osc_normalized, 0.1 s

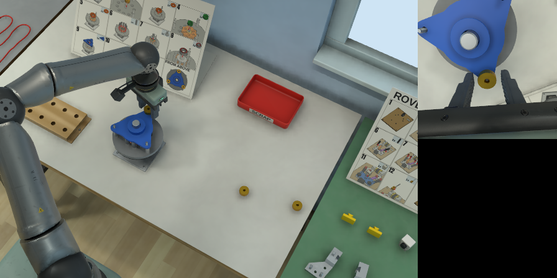R 540 115 950, 1 0 -100, 25 97 0, 40. Base. Camera -184 -446 2303, 46 24 -86, 51 -86 3

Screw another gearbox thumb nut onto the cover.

[0.000, 0.000, 0.044, 0.000, 0.000, 0.000, 0.27, 0.000, 0.000, 0.000]
